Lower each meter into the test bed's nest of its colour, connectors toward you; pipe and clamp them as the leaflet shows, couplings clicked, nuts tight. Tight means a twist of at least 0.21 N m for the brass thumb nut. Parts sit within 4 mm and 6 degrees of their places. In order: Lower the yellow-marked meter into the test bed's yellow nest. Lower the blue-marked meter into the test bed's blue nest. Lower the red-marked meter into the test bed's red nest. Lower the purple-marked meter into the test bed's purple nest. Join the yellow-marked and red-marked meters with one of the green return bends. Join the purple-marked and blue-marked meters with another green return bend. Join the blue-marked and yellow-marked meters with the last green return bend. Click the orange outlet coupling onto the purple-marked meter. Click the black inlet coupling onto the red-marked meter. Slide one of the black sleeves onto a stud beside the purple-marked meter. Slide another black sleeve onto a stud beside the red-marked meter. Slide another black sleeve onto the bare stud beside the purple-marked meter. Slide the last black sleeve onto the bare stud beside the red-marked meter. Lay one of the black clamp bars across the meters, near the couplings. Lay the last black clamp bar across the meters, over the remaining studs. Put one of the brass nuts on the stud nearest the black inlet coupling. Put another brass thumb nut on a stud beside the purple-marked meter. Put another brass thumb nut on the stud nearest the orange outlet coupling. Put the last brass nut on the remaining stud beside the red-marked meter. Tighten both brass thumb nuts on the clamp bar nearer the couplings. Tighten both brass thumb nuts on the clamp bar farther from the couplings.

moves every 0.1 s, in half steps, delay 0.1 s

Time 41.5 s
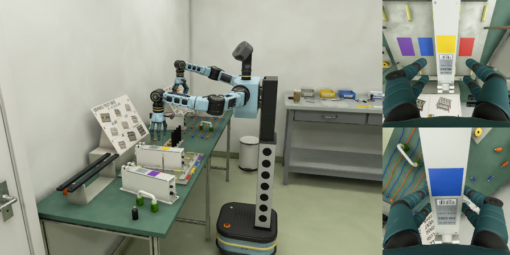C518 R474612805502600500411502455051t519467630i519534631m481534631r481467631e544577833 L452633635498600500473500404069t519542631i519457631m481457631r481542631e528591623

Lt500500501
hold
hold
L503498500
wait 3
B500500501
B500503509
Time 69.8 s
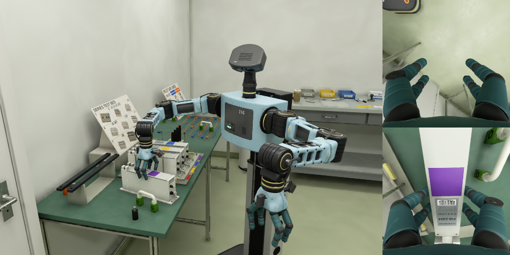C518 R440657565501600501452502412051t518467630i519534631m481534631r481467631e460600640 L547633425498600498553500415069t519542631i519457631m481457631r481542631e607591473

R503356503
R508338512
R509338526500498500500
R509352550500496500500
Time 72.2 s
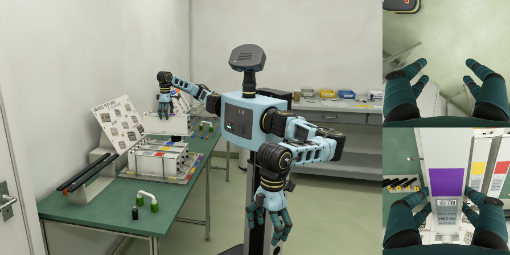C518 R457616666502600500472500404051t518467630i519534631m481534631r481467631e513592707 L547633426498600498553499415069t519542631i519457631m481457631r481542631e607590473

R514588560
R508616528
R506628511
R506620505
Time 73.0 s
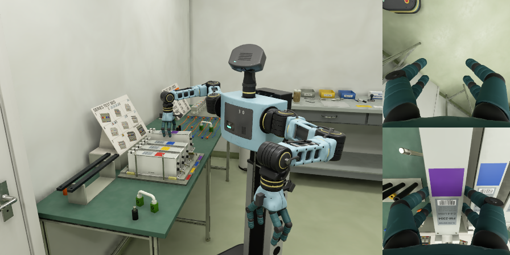C518 R459648676502600501473502404051t518467630i519534631m481534631r481467631e530585708 L547633426498600498553499415069t519542631i519457631m481457631r481542631e607590473

hold
hold
R506508500500498506500e510510501
R508524499501498511500
R508538499
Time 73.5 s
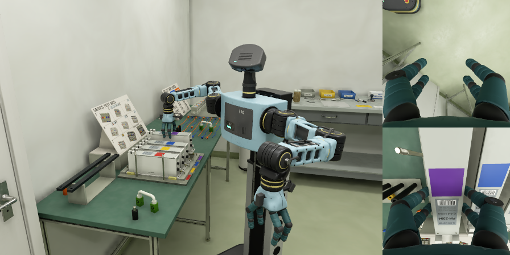C518 R459650676501600501474501404051t518467630i519534631m481534631r481467631e531586708 L547633426498600498553499415069t519542631i519457631m481457631r481542631e607590473

R507538498
R506524500
R503510500
hold
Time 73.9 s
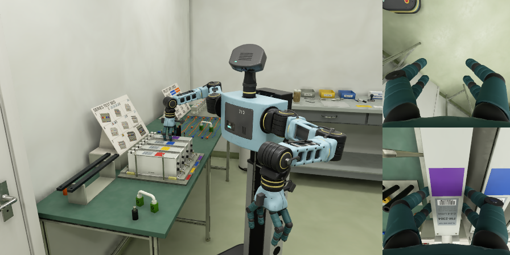C518 R460655676497600502474501403051t518467630i519534631m481534631r481467631e533586708 L548633426498600498553499415069t519542631i519457631m481457631r481542631e607590473

hold
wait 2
R502502501t500516496i500473493m500473493r500526493
R501494498t500501500i500501500m500499500r500499500
R501466498t500498500i500502500m500502500r500498500
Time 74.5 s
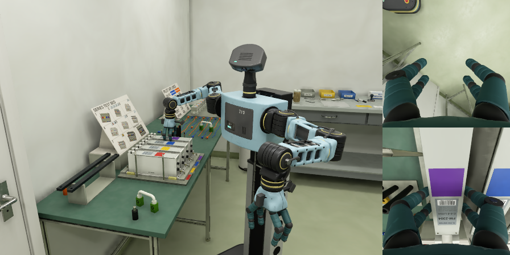C518 R459656676498600501474501403052t518467630i519535631m481535631r481467631e532586708 L547633425498600498553499415069t519542631i519457631m481457631r481542631e607590473

R501434496500502500500t500496500i500504500m500504500r500496500
R500402476500510500500t500492500i500508500m500508500r500492500
R498392448500520500500t500492501i500507500m500507500e472502502
R494408413500534497500t501495501i500505500m500505500e435504502
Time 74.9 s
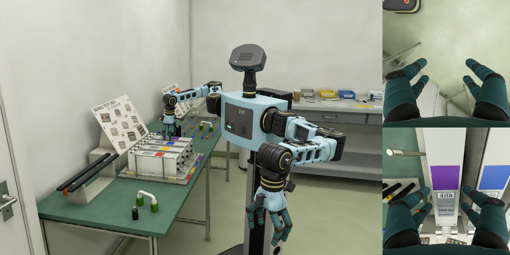C518 R459646674497600502472501404063t518460630i519540631m481540631r481461631e532586708 L547633426498600498553499415069t519542631i519457631m481457631r481542631e607590473

R491434386498546496500i500501500m500501500r500498500e402508497
R488464368498554496500
R486482358498558496500
R486494352497560497500
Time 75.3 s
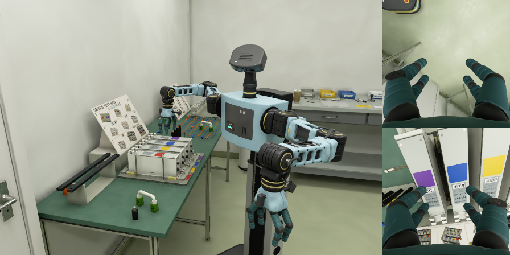C518 R457636658499600502450501413069t519457631i519543631m481543631r481458631e515587707 L547633425498600498553499415069t519542631i519457631m481457631r481542631e607590473

R485498349495560496500
R488500349494560498500
R490500350494560498500
R491500349494560498500
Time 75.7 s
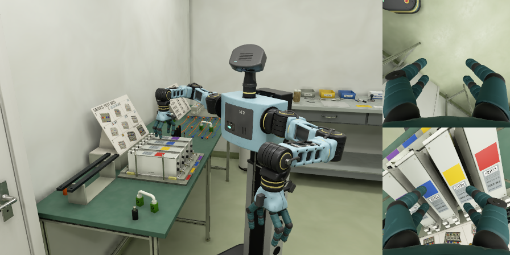C518 R455636636501600501425502434069t519457631i519543631m481543631r481458631e492590698 L547633425498600498553499415069t519542631i519457631m481457631r481542631e607590473

R490500348496562499500
R490500348496562499500
R491500346494562500500e396524372
R491500346494560500500e412518367
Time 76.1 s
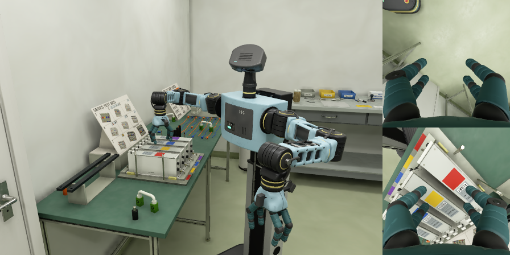C518 R454636616502600499409502458069t519457631i519543631m481543631r481458631e477594686 L547633425498600498553499415069t519542631i519457631m481457631r481542631e607590473

R489500345494560500500
R490500348494560500500
R490500350494562500500
R491500352495562503500
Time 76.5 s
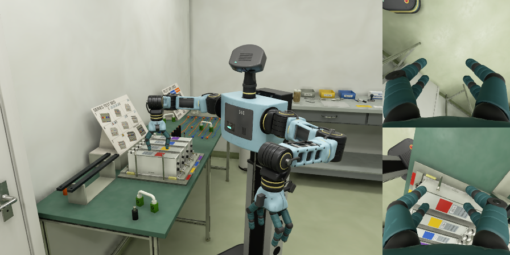C518 R452636589502600496400502493069t519457631i519543631m481542631r481458631e462597660 L547633425498600498553499415069t519542631i519457631m481457631r481542631e607591473

R490500353495562503500
R490504350495560503500
R490512350495560503500
R490528356495558503500
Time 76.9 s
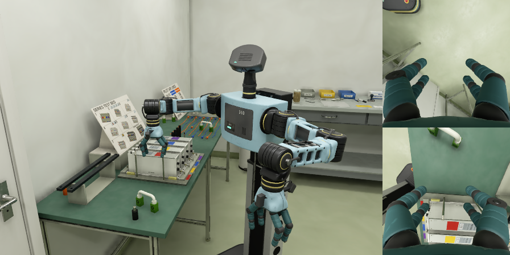C518 R451636569501600495402502521069t519457631i519543631m481542631r481458631e459598643 L547633425498600498553499415069t519542631i519457631m481457631r481542631e607591473

R491546365493556505500
R491574383495548506500
R493596404496540505500e529530412
R496606435496528505500e524534439
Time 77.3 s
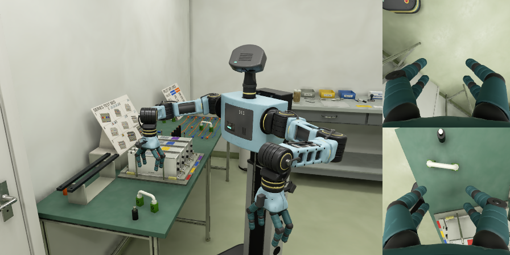C518 R450644545498600493414501552069t519457631i519543631m481542631r481458631e463600619 L547633425498600498553499415069t519542631i519457631m481457631r481542631e607590473

R497600463
R499572483497508503500
R501542496
R502518501
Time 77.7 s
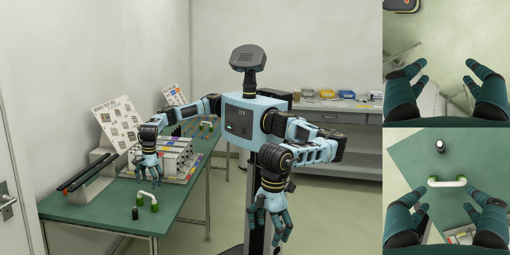C518 R450658538496600493420501560069t519457631i519543631m481542631r481458631e465605615 L547633425498600498553500415069t519542631i519457631m481457631r481542631e607590473

hold
hold
hold
R500498503t500494500i500506500m500506500r500494500
Rt500482500i500518500m500518500r500482500
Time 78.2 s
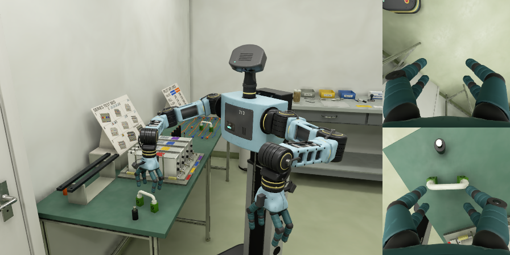C518 R450659538496600493420501560069t519457631i519543631m481543631r481457631e465605615 L547633425498600498553500415069t519542631i519457631m481457631r481542631e607590473

Rt500480500i500523500m500523500r500477500
R500502503t500484500
R499522504497498500500t500491499
R496546505497496500500
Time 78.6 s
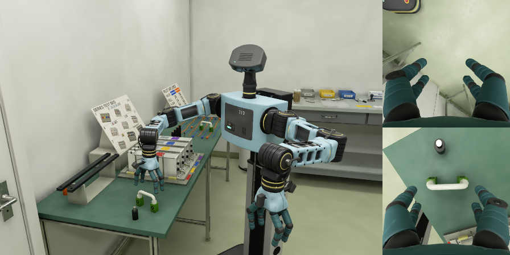C518 R450659538495600492420501560109t519438632i519562632m481562632r481438632e465605615 L547633425498600498553500415069t519542631i519457631m481457631r481542631e607590473

R496566505
R496576505
R499576504
R500568503500498500500
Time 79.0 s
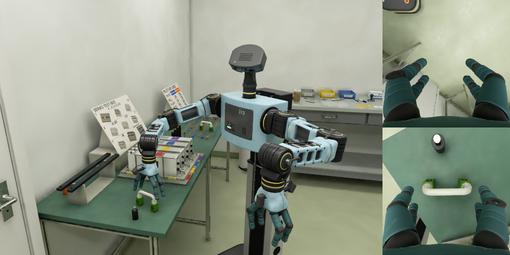C518 R449668538496600492419502559112t519434631i519566631m481566631r481434631e466609615 L547633425498600498553500415069t519542631i519457631m481457631r481542631e607590473

R502548504
hold
R502510504499500502500
hold
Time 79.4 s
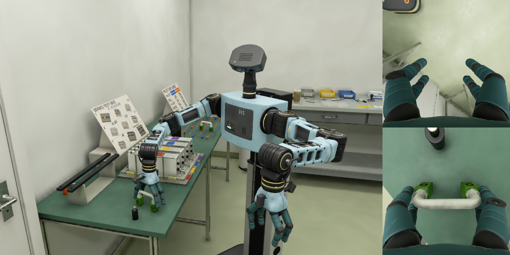C518 R449677538496600492418501558112t519434631i519566631m481566631r481434631e467613614 L547633425498600498553500415069t519542631i519457631m481457631r481542631e607590473

hold
hold
Rt500506500i500494500m500494500r500506500
Rt500513500i500488500m500488500r500512500
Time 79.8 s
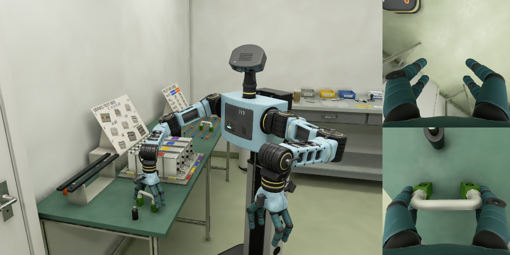C518 R449677538495600491419501558112t519435631i519566631m481565631r481435631e467613615 L547633425498600498553500415069t519542631i519457631m481457631r481542631e607590473

Ri500491500
R500498503t500498500i500502500m500489499r500511499
Rm500489499r500511499
Ri500500502m500489500r500511500
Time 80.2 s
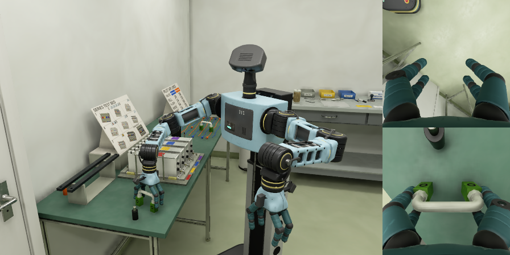C518 R449677538495600491419501558112t519438630i519566629m481553631r481447631e467613615 L547633425498600498553500415069t519542631i519457631m481457631r481542631e607590473

Rm500488500r500512500
Rt500505501i500493502m500496500r500503500
Rt500512503i500484504m500490501r500509501
Rt500517503i500475504m500484499r500516499
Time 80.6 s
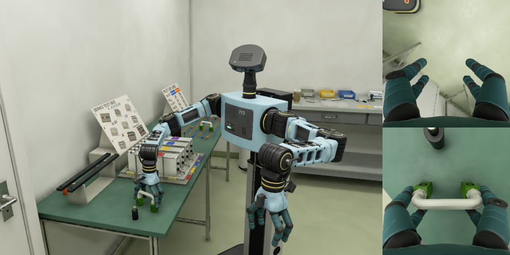C518 R449677538495600491419501558111t519437631i519565631m481542631r481457631e467613615 L547633425498600498553500415069t519542631i519457631m481457631r481542631e607590473

Rt500517503i500474504m500483499r500518499
R500494503
R499466507500498500500r500506499
R495434514500494500500r500502500e487468512
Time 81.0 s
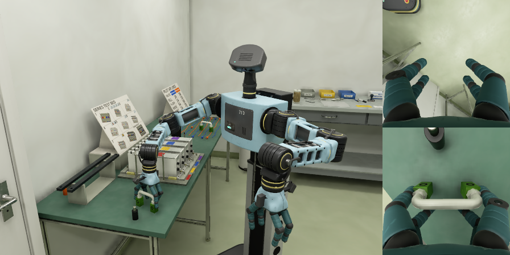C518 R449677538496600491419501558107t519440631i519563631m481527630r481474630e467613615 L547633425498600498553500415069t519542631i519457631m481457631r481542631e607590473

R484414542500478500500e474460541
R470412574500460500500e468458570
R458424606500444500500
R450436624501434498500
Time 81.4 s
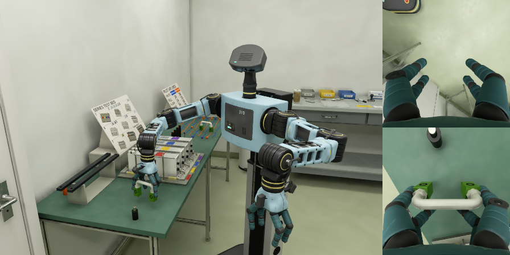C518 R445664547496599490410501544107t519440631i519563631m481525630r481474630e463607624 L548633425498600499553500415069t519542631i519457631m481457631r481542631e607590473

R445446633501430498500
R445450636501428498500
R445450636501428498500
R445452636501428498500
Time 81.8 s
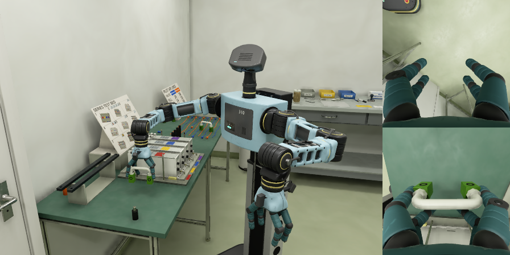C518 R437657564500599490401501512107t519440631i519563631m481525630r481474630e460605638 L547633425498600498553500415069t519542631i519457631m481457631r481542631e607590473

R444452637501428498500e509474596
R443454639501426498500e513472588
R444454637500426500500e515474580
R444452637500426500500e516472570
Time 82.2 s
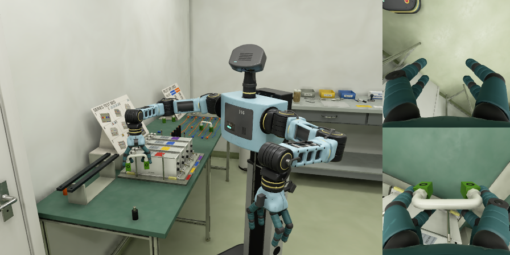C518 R427649584504599491404501474107t519440631i519563631m481525630r481474630e461601654 L547633425498600498553500415069t519542631i519457631m481457631r481542631e607590473

R444452637500428500500
R444452637503428500500
R444452637503428500500
R446456638503426500500
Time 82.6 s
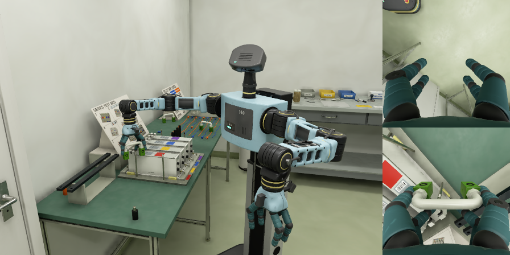C518 R416641607507599493424501435107t519440631i519563631m481525630r481474630e465596667 L547633425498600498553500415069t519542631i519457631m481457631r481542631e607590473

R446464638500426500500
R446480638500426500500
R449512631500430500500
R454546617503438500500
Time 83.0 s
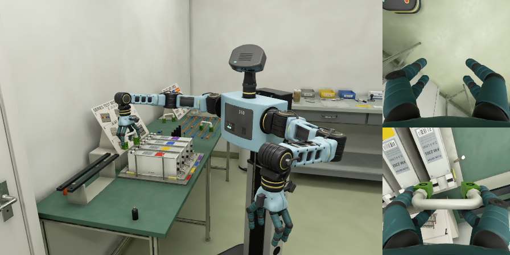C518 R407638627510599496454501411107t519440631i519563631m481525630r481474630e467595672 L547633425498600498553500415069t519542631i519457631m481457631r481542631e607590473

R468572586503454500500
R480582554502470501500
R492562527
R499536513
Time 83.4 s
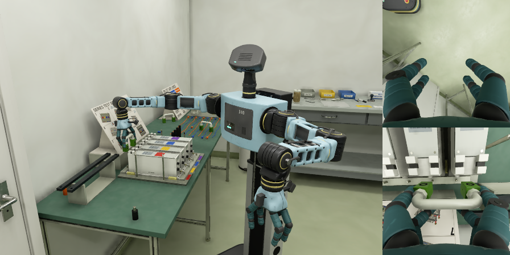C518 R403647636511599498473501404107t519440631i519563631m481525630r481474630e468597673 L547633425498600498553499415069t519542631i519457631m481457631r481542631e607590473

R502512507502498501500
R503504503
hold
hold
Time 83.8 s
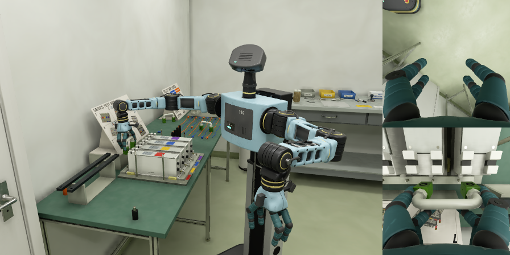C518 R403651637510599499475502403107t519440631i519563631m481525630r481474630e469598674 L547633425498600498553499415069t519542631i519457631m481457631r481542631e607590473

hold
R502498501
hold
R503498500
hold
R503498500
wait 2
R502526504
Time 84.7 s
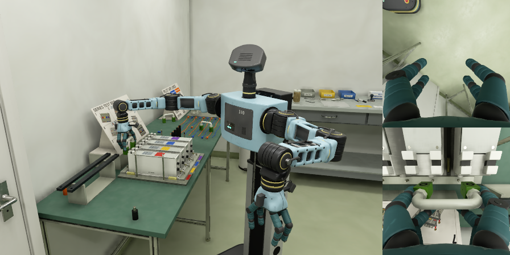C518 R403651637510599499475502403107t519440631i519563631m481525630r481474630e469598674 L547633425498600498553499415069t519542631i519457631m481457631r481542631e607590473

R500556506
R500584506e501518496
R499592504e495516490
R500580503e495514490
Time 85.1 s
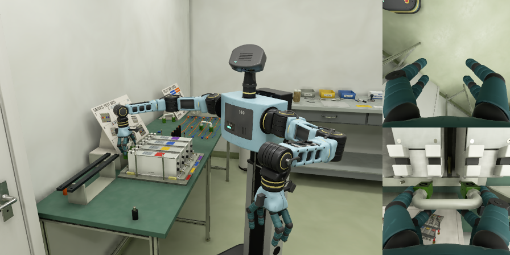C518 R402661637510599499475502403107t519440631i519563631m481525630r481474630e468600673 L547633425498600498553499415069t519542631i519457631m481457631r481542631e607590473

R503560503e497516492
R502534501
hold
hold
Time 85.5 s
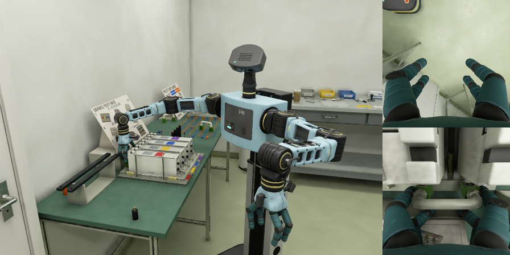C518 R402669638510599499475502403107t519440631i519563631m481525630r481474630e468602673 L547633425498600498553499415069t519542631i519457631m481457631r481542631e607590473

hold
hold
R503510500
R503518500
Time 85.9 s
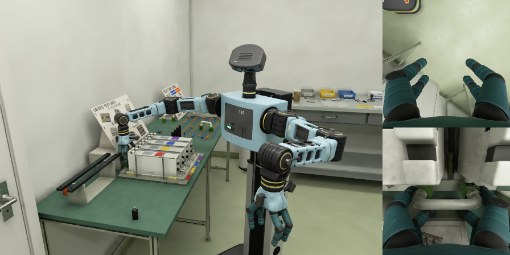C518 R402669638510599499475502403107t519440631i519563631m481525630r481474630e468602673 L547633425498600498553499415069t519542631i519457631m481457631r481542631e607590473

R503518500
hold
R502504501
hold
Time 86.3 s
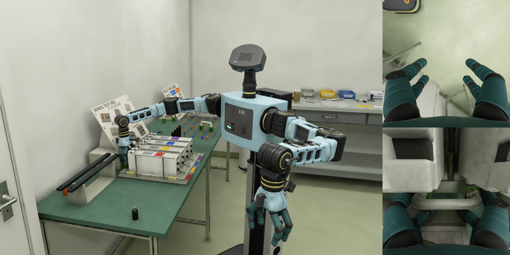C518 R402671638510599499475502403107t519439631i519563631m481525630r481474630e468603672 L547633425498600498553499415069t519542631i519457631m481457631r481542631e607590473

hold
Rt500494499i500505498
Ri500507497
Rt500493498i500508497
Rt500493497
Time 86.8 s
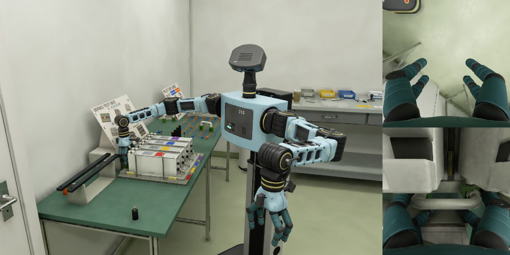C518 R402672638510599499475502403112t519434630i519567630m481525630r481474630e468603672 L547633425498600498553499415069t519542631i519457631m481457631r481542631e607590473

Rt500494498i500502499
Ri500501500
hold
Rt500498500i500500501
Ri500501500
hold
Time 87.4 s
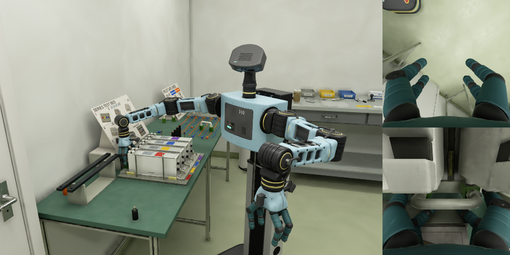C518 R402672638510599499474502403112t519427628i519571629m481525630r481474630e468603672 L547633425498600498553499415069t519542631i519457631m481457631r481542631e607590473

Ri500502499
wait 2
R502464501 L479498527500482500500t500513500i500488500m500488500r500513500
R502428501i500501500 L457498553501464498500t500521500i500477500m500477500r500524500
R502390501 L430498580501446498500t500518500
R502372501 L416498596503434497500t500513499
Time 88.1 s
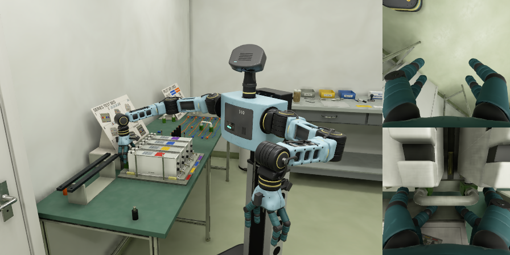C518 R402666638510600499474502403112t519426628i519573628m481525630r481475630e469601674 L543633429499600498561499421097t519557632i519444632m481444632r481557632e606590473

R503374503 L406498604504428498500i500494499
R503388503 L404498610504424498500
R503424503 L404498610504424498500
L404500610506424500500
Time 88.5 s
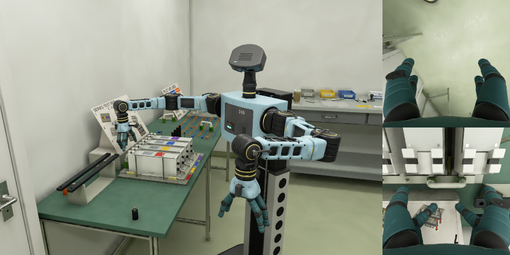C518 R402649638509600499474501403112t519426628i519573628m481525630r481475630e469597674 L530633443501600499584499445112t519566631i519434631m481434631r481566631e601590472

L404498610506424500500
R503494500 L403498612506424500500
L401498613504424501500
L401500613504424501500e410496509
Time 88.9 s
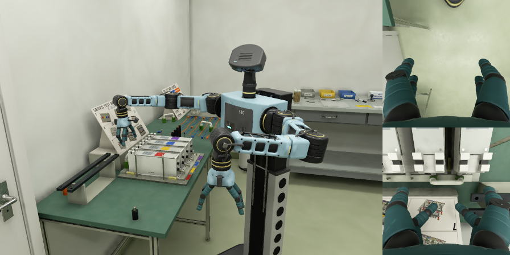C518 R402644638510600499474502403112t519426628i519573628m481525630r481475630e468596674 L512633461502600502599499488112t519566631i519434631m481434631r481566631e587591472

L403500612506424502500e412494513
L404498610506424502500e409492519
L405500609505424504500
L407500610505424504500
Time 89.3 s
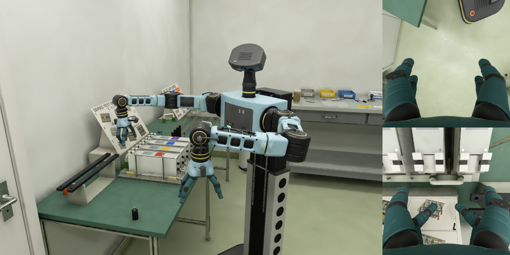C518 R402644638510599499475502403112t519426628i519573628m481525630r481475630e468595674 L499633475500600504597499524112t519566631i519434631m481434631r481566631e577590473

L406498611505424504500
L407498613505424504500
L408498611503424505500e407490549
Re497496497 L408498608503424505500e410492554
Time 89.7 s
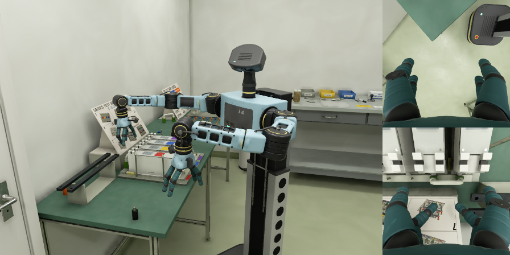C518 R402644638510599499475502403112t519426628i519573628m481525630r481475630e468596674 L482633494497600505576499565112t519566631i519434631m481434631r481566631e559589480

L416498596503432505500e416494557
L429496581502442504500e429496555
L453498554502462504500e453496539
hold
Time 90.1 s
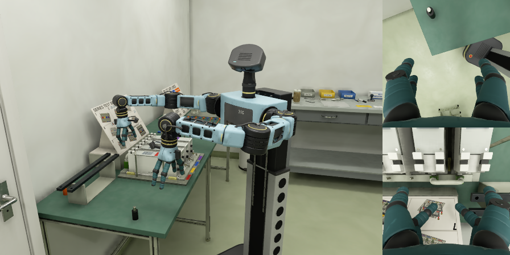C518 R402644638510599499474502403112t519426628i519573628m481525630r481475630e468595674 L469633508494600505549499587112t519566631i519434631m481434631r481566631e547588488

L494498510500492503500
hold
hold
hold
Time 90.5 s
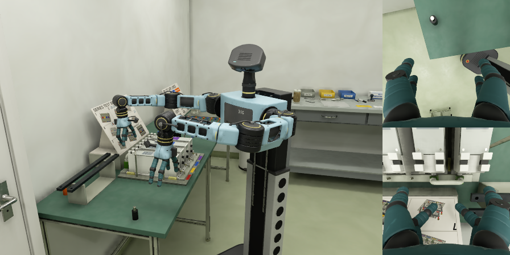C518 R402644638510599499475502403112t519426628i519573628m481525630r481475630e468595674 L467633510493600505543499590112t519566631i519434631m481434631r481566631e546588489

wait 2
L503500497
hold
R504498498
L503500497
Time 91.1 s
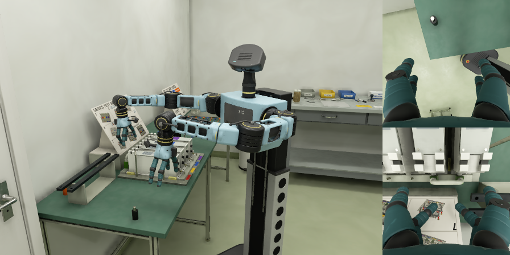C518 R402644638510599499475502403112t519426628i519573628m481525630r481475630e468595674 L467633510493600505543499590112t519566631i519434631m481434631r481566631e546588489

hold
hold
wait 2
B499498494
B497494484
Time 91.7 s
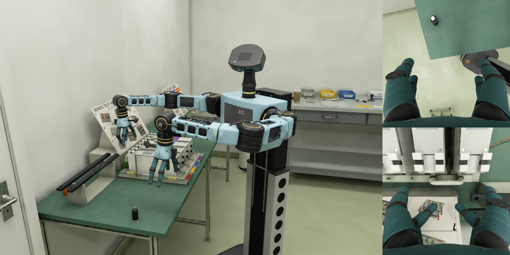C518 R402644638510599499474502403112t519426628i519573628m481525630r481475630e468595674 L466633510493600505543499590112t519566631i519434631m481434631r481566631e546588489

B495490472
B493486462
B491483451
B490480442
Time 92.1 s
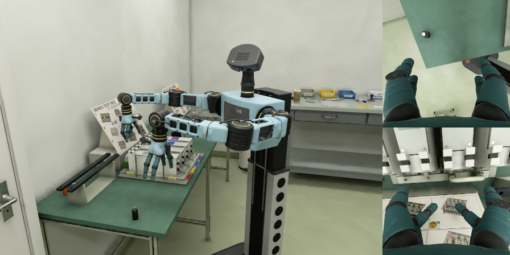C518 R406644657510599498466502406112t519426628i519573628m481525630r481475630e474595685 L459633524493600505551499586112t519566631i519434631m481434631r481566631e538588495

B488477433
B486475427
B485473422
B485472418
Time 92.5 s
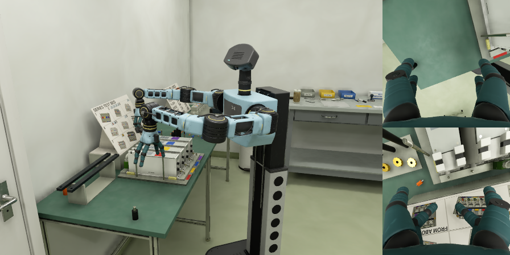C518 R423644706509599496446502416112t519426628i519573628m481525630r481475630e497595721 L444633564494600507569499572112t519566631i519434631m481434631r481566631e514588520

B484471416
B484471416
B484472418
B485474422
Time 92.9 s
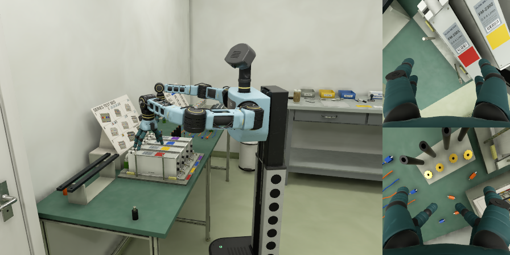C518 R448644748508599494430502429112t519426628i519573628m481525630r481475630e519595743 L439633605496600507583499556112t519566631i519434631m481434631r481566631e500588543

B486475427
B488477434
B490480442
B491483451
